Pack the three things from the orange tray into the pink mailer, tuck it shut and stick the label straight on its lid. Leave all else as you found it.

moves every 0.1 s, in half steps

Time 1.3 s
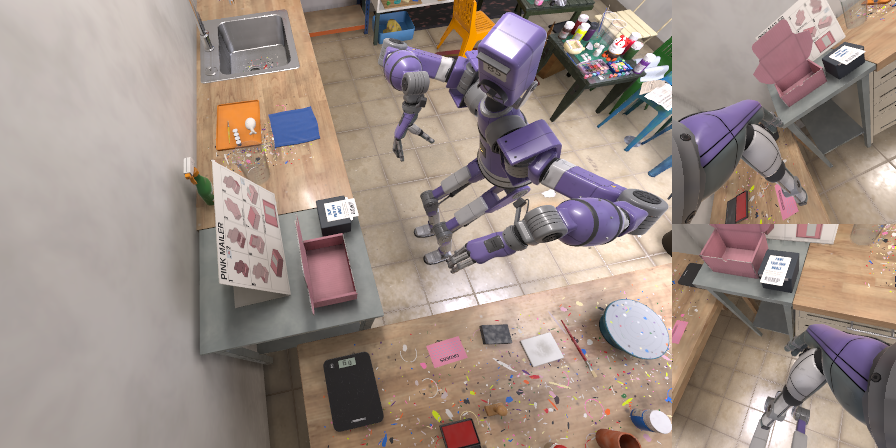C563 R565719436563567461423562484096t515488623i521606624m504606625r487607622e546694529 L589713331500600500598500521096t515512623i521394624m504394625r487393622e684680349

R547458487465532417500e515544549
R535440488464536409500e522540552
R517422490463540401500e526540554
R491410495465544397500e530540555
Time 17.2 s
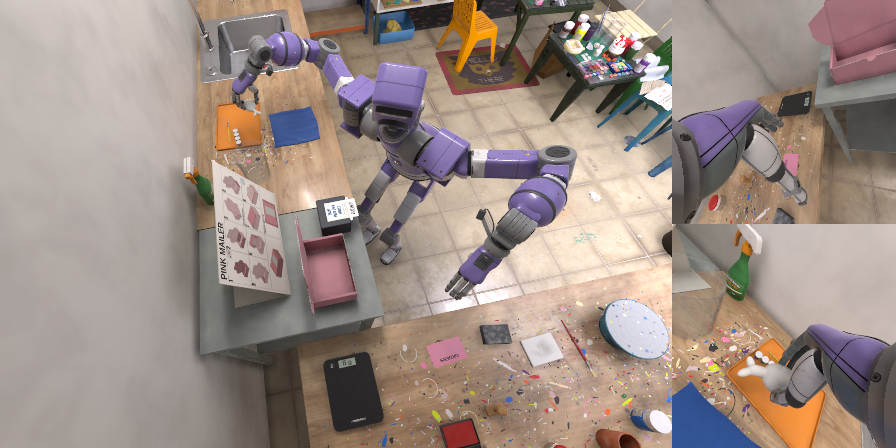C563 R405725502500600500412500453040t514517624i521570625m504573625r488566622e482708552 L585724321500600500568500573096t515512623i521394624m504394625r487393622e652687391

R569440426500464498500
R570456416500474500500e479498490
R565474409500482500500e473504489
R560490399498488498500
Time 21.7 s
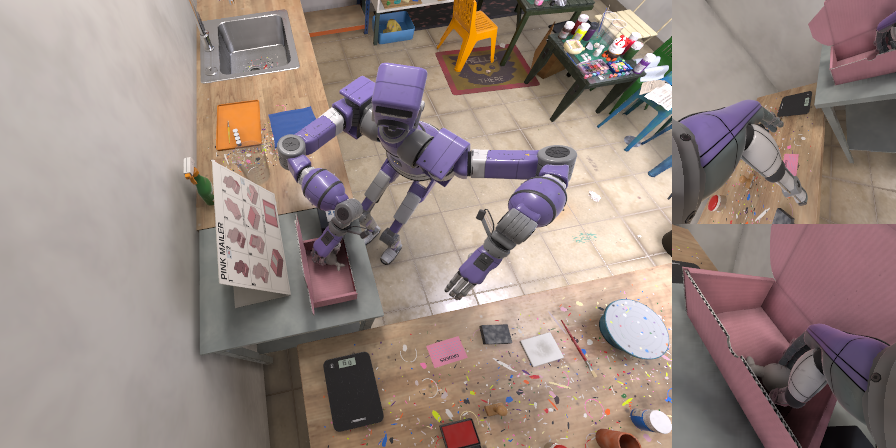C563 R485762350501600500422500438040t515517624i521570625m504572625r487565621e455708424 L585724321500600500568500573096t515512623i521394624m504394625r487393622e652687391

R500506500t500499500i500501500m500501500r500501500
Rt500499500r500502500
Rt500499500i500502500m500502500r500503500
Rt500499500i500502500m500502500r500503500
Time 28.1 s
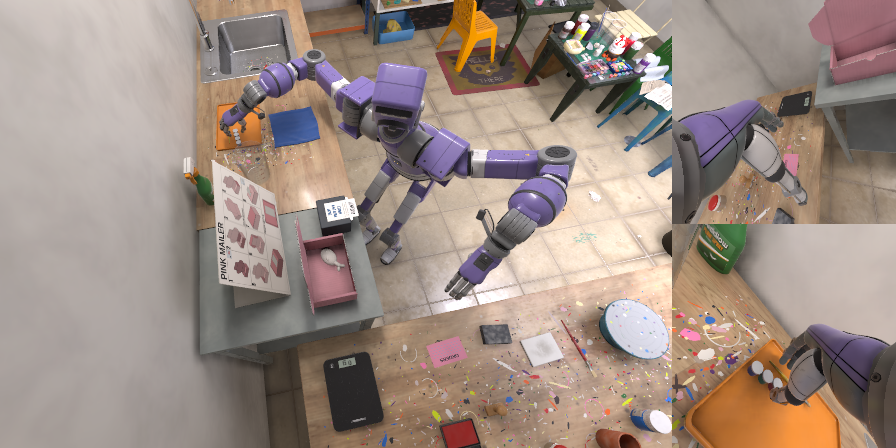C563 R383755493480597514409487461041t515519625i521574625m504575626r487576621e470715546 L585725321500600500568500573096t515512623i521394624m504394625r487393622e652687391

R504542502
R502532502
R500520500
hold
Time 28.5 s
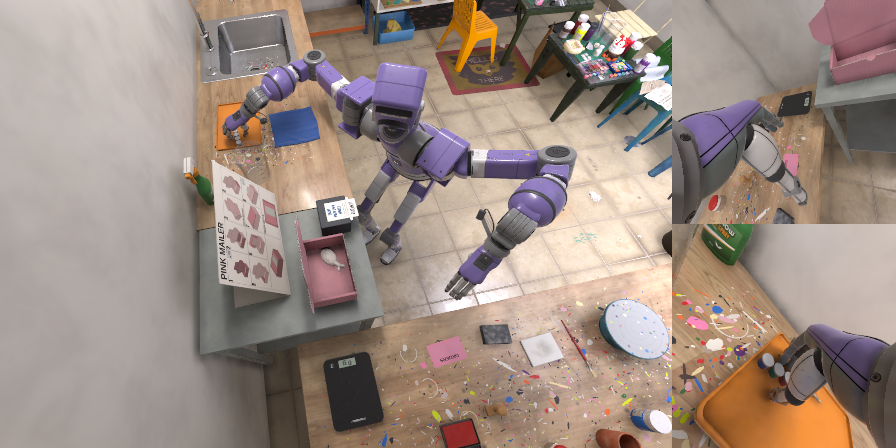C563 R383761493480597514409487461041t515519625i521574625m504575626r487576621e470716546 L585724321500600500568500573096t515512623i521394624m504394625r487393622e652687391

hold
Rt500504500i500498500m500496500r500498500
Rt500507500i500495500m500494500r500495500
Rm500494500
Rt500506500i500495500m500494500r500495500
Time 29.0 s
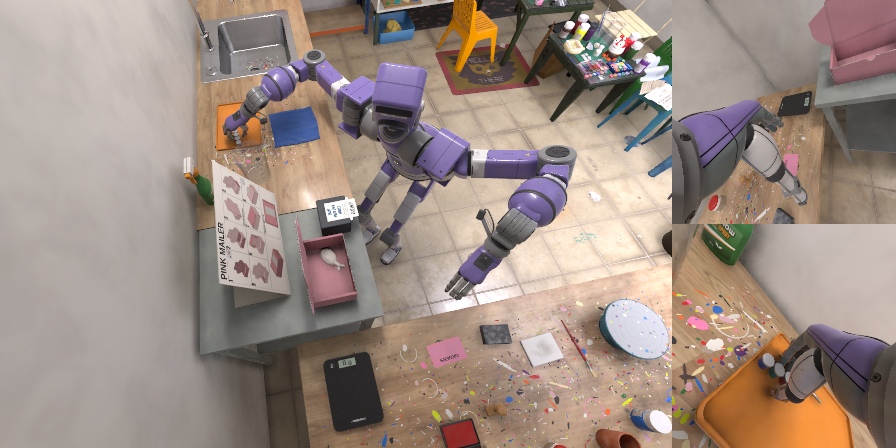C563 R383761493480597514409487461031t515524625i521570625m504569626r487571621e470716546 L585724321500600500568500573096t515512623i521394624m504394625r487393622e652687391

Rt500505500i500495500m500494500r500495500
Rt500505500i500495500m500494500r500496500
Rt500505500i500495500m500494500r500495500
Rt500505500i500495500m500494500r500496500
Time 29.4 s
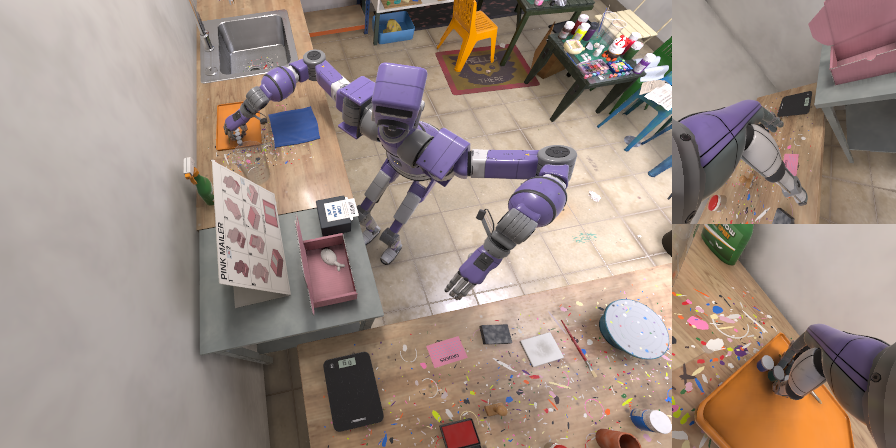C563 R383761493480597514409487461018t515530625i521564625m504562626r487566621e470716546 L585724321500600500568500573096t515512623i521394624m504394625r487393622e652687391

Rt500505500i500495500m500494499r500495500
Rt500500499i500499500m500493499r500495500
Rt501509497i500496498m500497498r500492500
Rt502523492i499489496m500496497
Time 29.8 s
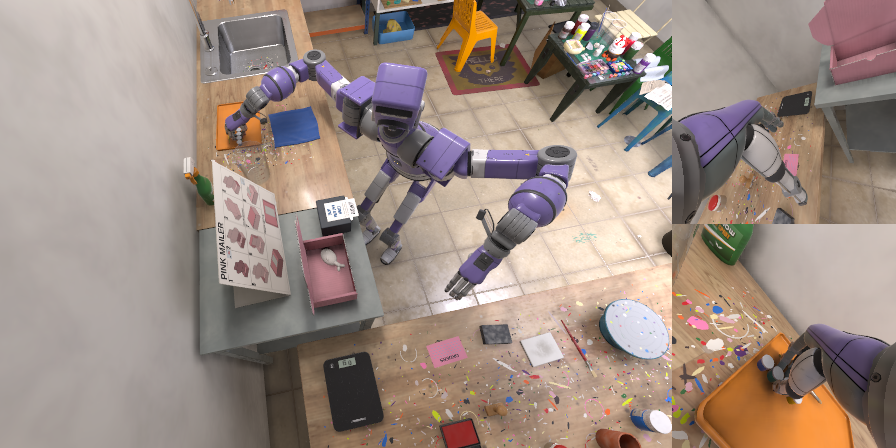C563 R383761493480597514409487461013t515531625i521562625m504557626r487559622e470716546 L585724321500600500568500573096t515512623i521394624m504394625r487393622e652687391

Rt503528489i499486495m501495497
Rt502524490m501493497
Rt502522491
Ri500485494m500491496
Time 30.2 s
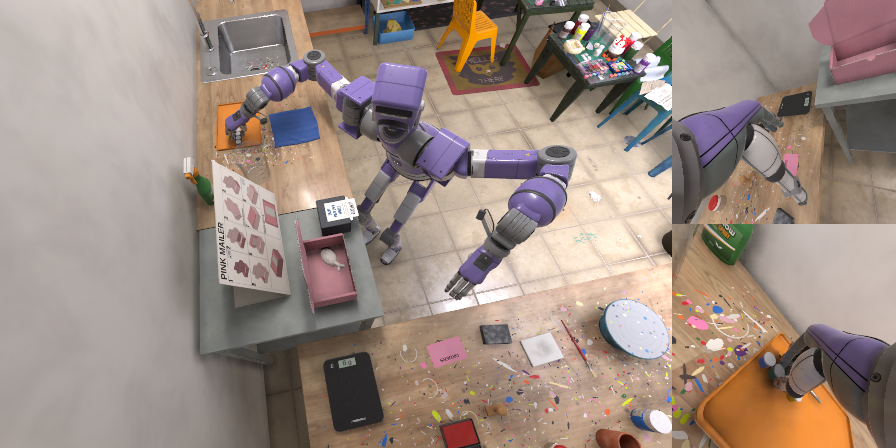C563 R383761493480597514409487461010t516536624i520562625m504559625r487555621e470716546 L585724321500600500568500573096t515512623i521394624m504394625r487393622e652687391

Rt502522491i500484494
hold
Rt502524490
Rt502525490i499484494
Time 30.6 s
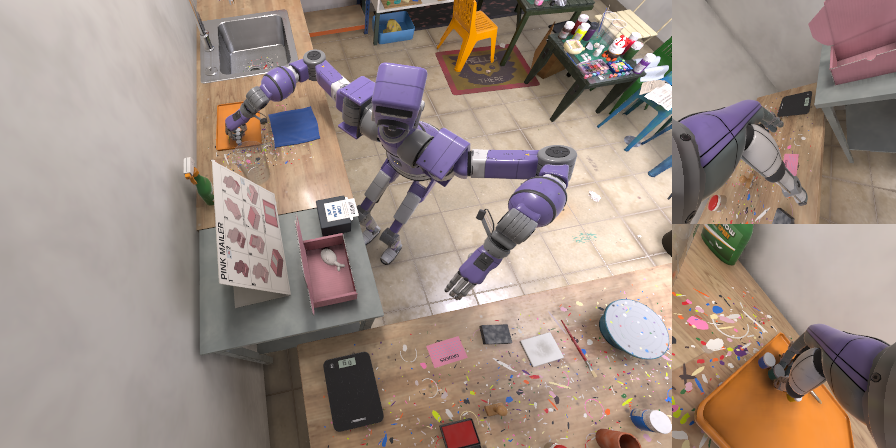C563 R383761493480597514409487461010t515535624i521561625m504558625r487555621e470716546 L585724321500600500568500573096t515512623i521394624m504394625r487393622e652687391

Rt502525489
R500496500t502526489i499483494m500490496
R500480500t503527488
R498458498i499482493m501490495
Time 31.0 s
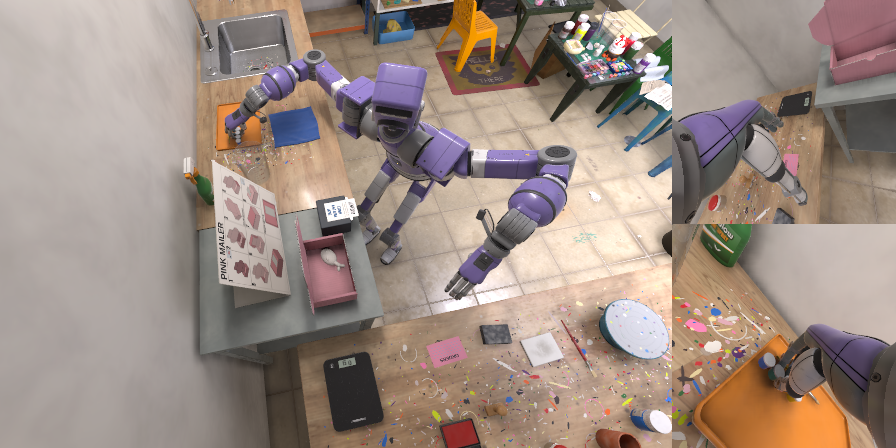C563 R383758493480597514409487461010t515536624i522561625m503558626r487555621e470716546 L585724321500600500568500573096t515512623i521394624m504394625r487393622e652687391

R498434498t503528487
R496418496
R498420498
R498434498t503528487i498481492m500489495e485504492
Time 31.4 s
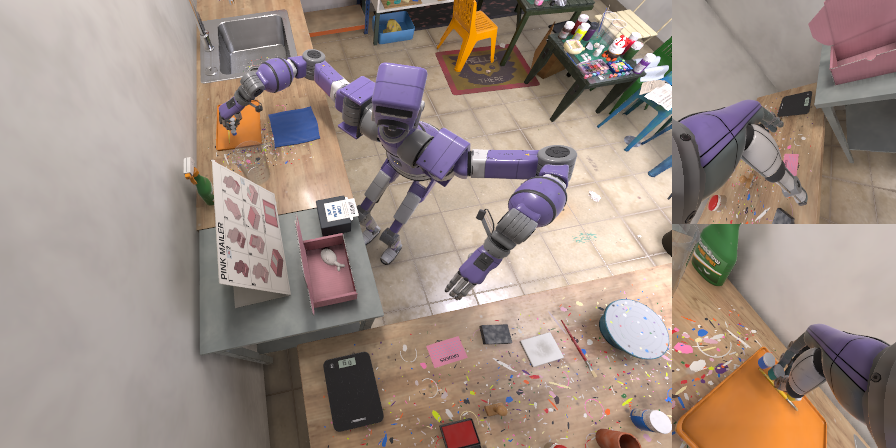C563 R383743492480597514409487461009t515536623i522561625m505559625r487555621e468715545 L585724321500600500568500573096t515512623i521394624m504394625r487393622e652687391

R498460498t503529487e489506493
Rt503529486i498480492m500488495
Rt504530486
hold
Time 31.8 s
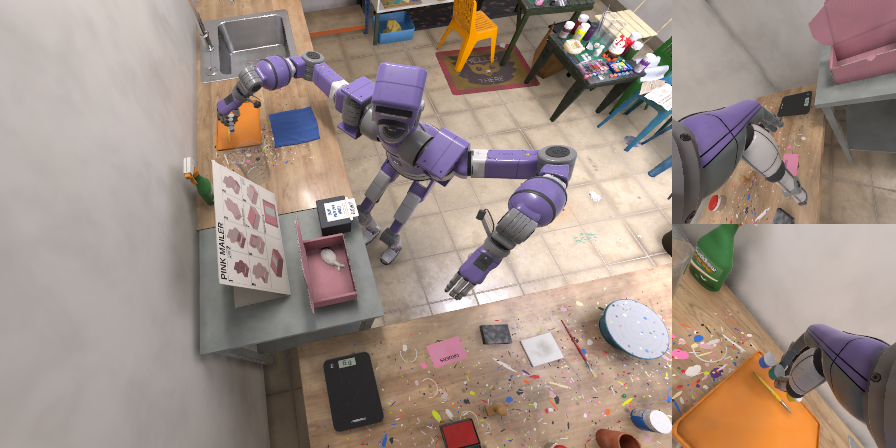C563 R382739492480597514409487461009t515536624i520561625m504558625r487555621e467715544 L585724321500600500568500573096t515512623i521394624m504394625r487393622e652687391

R504498500500498500500
R523486494500484500500
R545470485500466500500
R564452479500450502500
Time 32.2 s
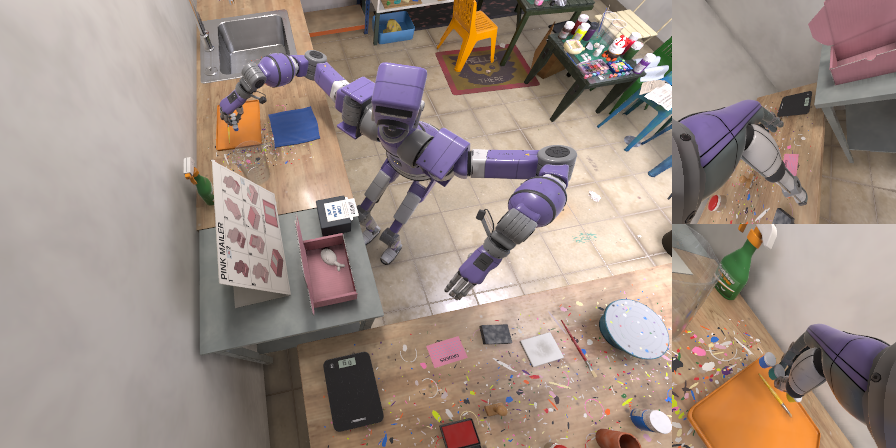C563 R388735490478597511416487447009t515536624i520561625m504558625r487555621e470716546 L585724321500600500568500573096t515512623i521394624m504394625r487393622e652687391

R574440474500442500500
R581436471500436498500
R585438467500436498500e504512504
R588442459500436500500e491512495
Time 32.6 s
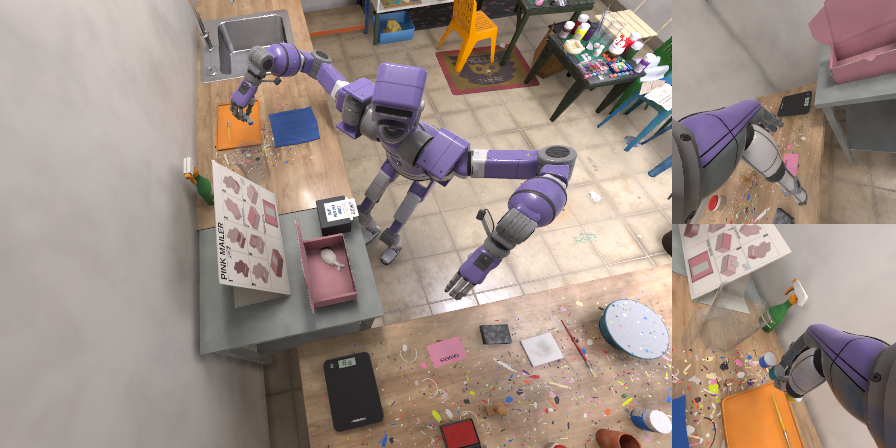C563 R405723483475597500447486417009t515536624i520561625m504558625r487555621e473717548 L585725321500600500568500573096t515512623i521394624m504394625r487393622e652687391

R587448445500442498500
R581464425500454498500
R575480408500466498500
R568492400500476498500
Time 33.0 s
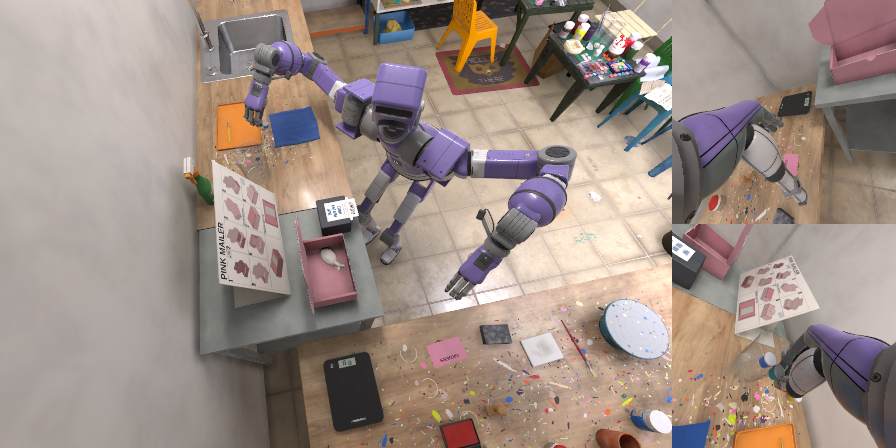C563 R421716467476597493474487404009t515536624i520561625m504558625r487555621e469716545 L585724321500600500568500573096t515512623i521394624m504394625r487393622e652687391

R570498396500480498500t503530486
R566500399498482498500
R566500397498482498500
R566496397498484498500
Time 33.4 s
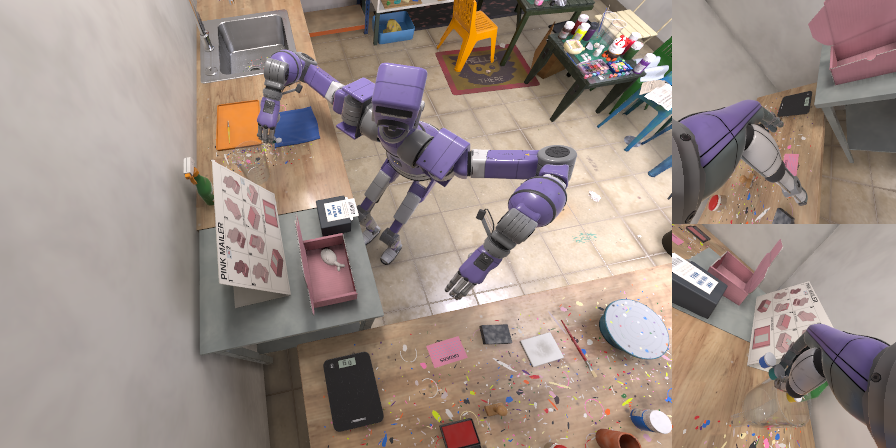C563 R435716446477597490486487402009t515536624i520561625m504558625r487555621e459712538 L585724321500600500568500573096t515512623i521394624m504394625r487393622e652687391

R566496399500484500500
R568498398500484500500
R570500400500482500500e443470416
R572502396498482498500e446464405
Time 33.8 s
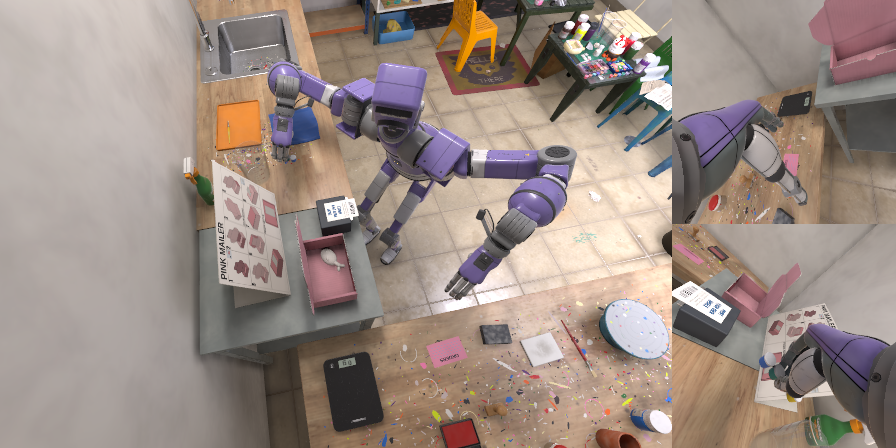C563 R449716425479597488498487401009t515536624i520561625m504558625r487555621e445707521 L585724321500600500568500573096t515512623i521394624m504394625r487393622e652687391

R569500394498484500500
R567500394498484500500
R564496397498482500500t502529486i500480491
R562496399500482500500
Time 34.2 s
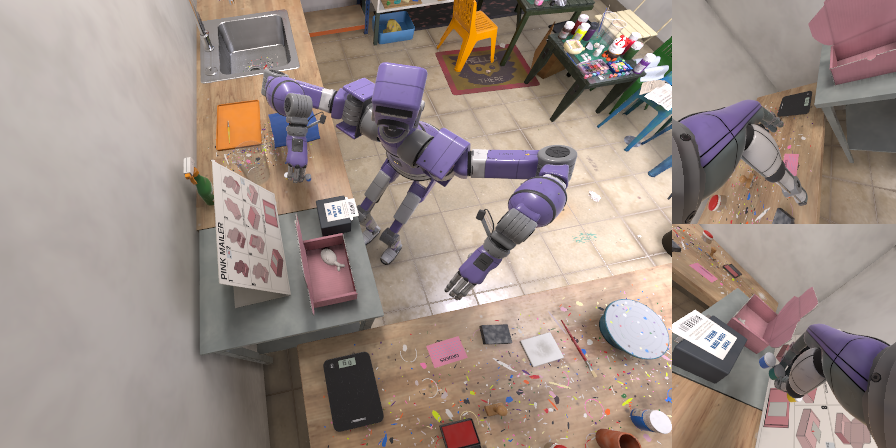C563 R463715403481597485510487401009t514536623i520561625m504558625r487555621e436700498 L585724321500600500568500573096t515512623i521394624m504394625r487393622e652687391

R562500399500484500500e488470385
R562502399498484500500
R562500401498484500500
R564498401498482498500
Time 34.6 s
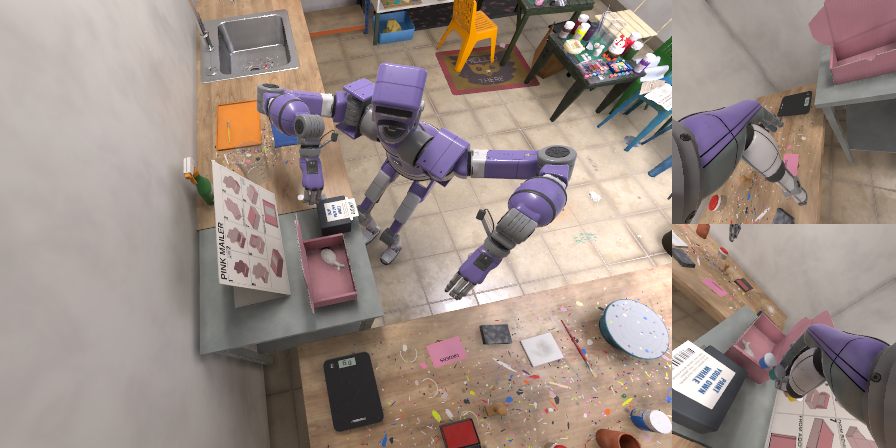C563 R476716382482597484521487403009t514536623i520561625m504558625r487555621e435695473 L585724321500600500568500573096t515512623i521394624m504394625r487393622e652687391

R564498401498482498500
R566500401498482500500e529486396
R566502403498484500500e536488402
R562502399498484500500e542494403
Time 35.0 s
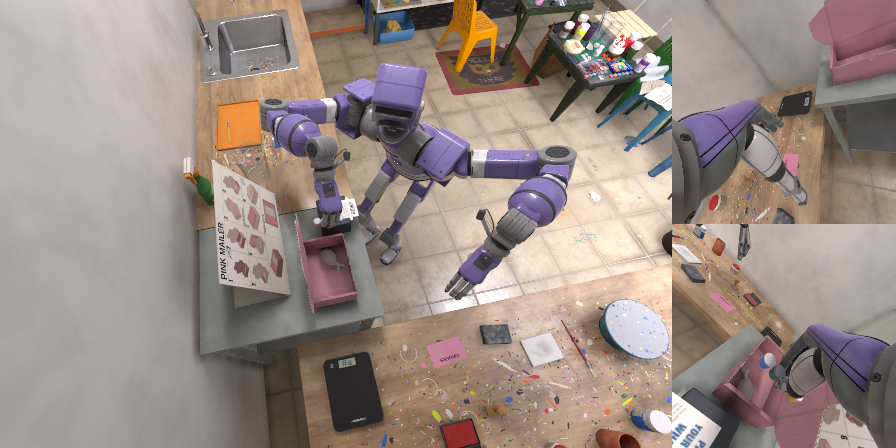C563 R490716362485597481533487406009t514536623i520561625m504558626r487555621e441692451 L585724321500600500568500573096t515512623i521394624m504394625r487393622e652687391

R551506396498484500500e546502407
R529526396498484500500e544518417
R504546401498486500500e533536434
R480566408498486500500e525546449
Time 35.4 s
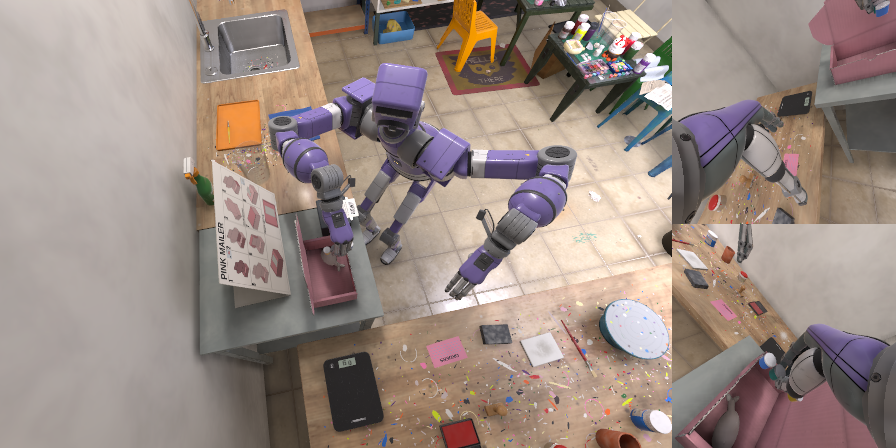C563 R495722341487597480543487411009t514536623i520561625m504558626r487555621e450695433 L585724321500600500568500573096t515512623i521394624m504394625r487393622e652687391

R469576415498488500500
R467572431498492500500
R472558449498494500500t504529487m501488494r501495498
R483532472
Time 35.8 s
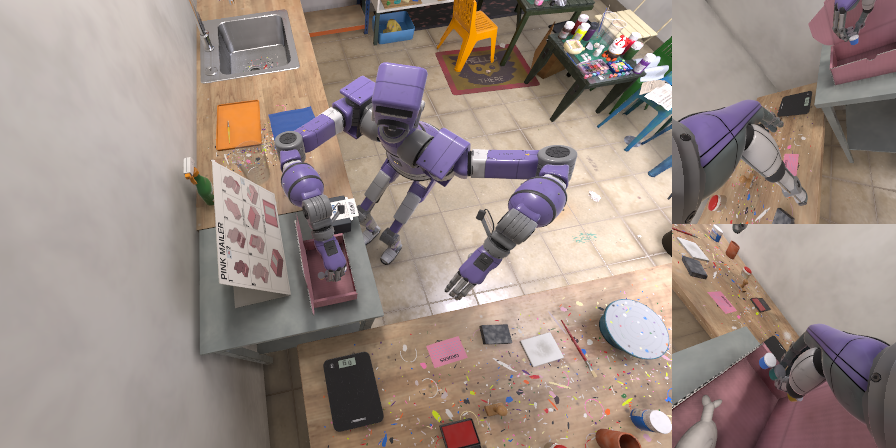C563 R490736327489597479548487413009t514536623i520561625m505558625r488553621e455705425 L585724321500600500568500573096t515512623i521394624m504394625r487393622e652687391

R493512489
R496502498498500500500
hold
R498504500498500500500r500499500
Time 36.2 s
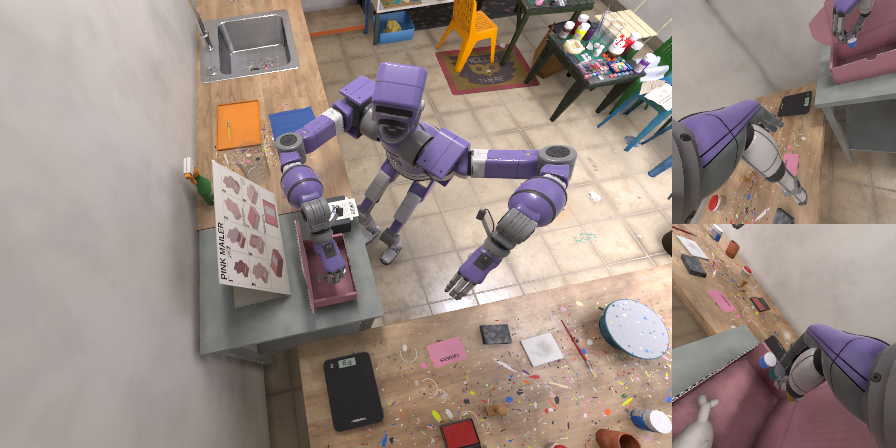C563 R489736327489597478548486414009t515536624i520561625m505558625r488552620e455706425 L585724321500600500568500573096t515512623i521394624m504394625r487393622e652687391

R498526498
R498556498
R498578498
R500586498e496544502
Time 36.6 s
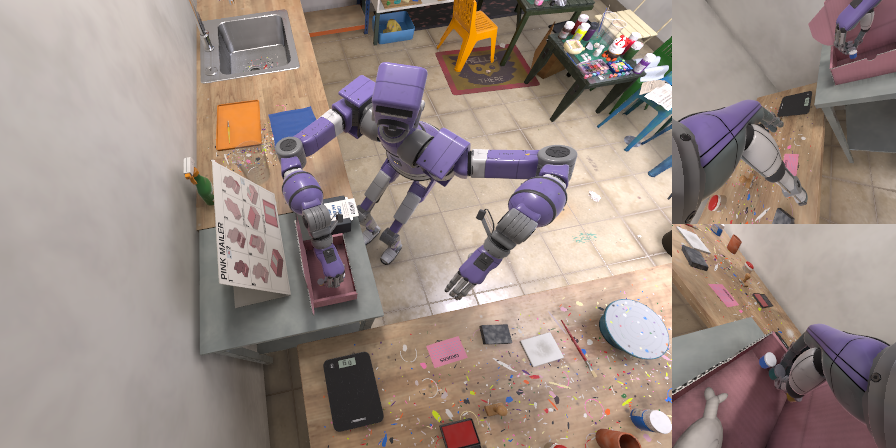C563 R489748326489597478548486414009t515536624i520561625m505558625r488552621e454712425 L585724321500600500568500573096t515512623i521394624m504394625r487393622e652687391

R500578500e498536500
R502562500e498526502
R502544500e502522498
R502532498t502522491i501485494m500491496r500500499
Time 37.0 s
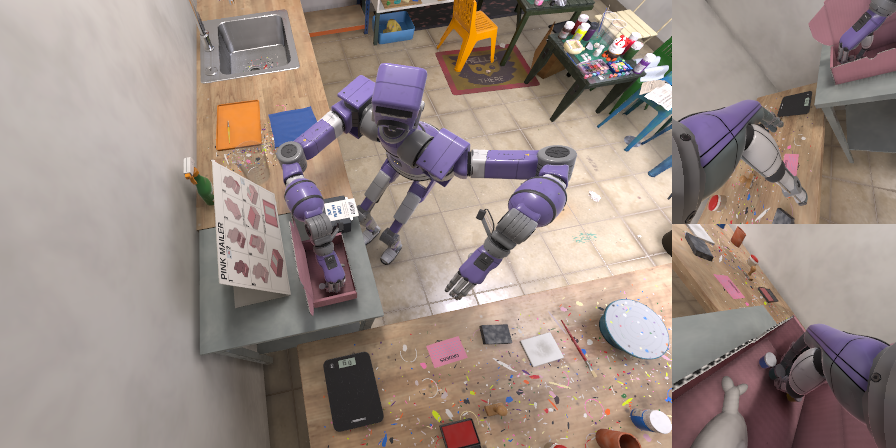C563 R489760326489597478548486414009t515536624i520561625m505558625r488552621e454718425 L585724321500600500568500573096t515512623i521394624m504394625r487393622e652687391

R502516498t501508498i500495499m500497499r500500499
Rt500499500i499500500m500501500r500501500
Rt500499500i499501500m500501500
Rt500499500i500502500m500502500r500502501
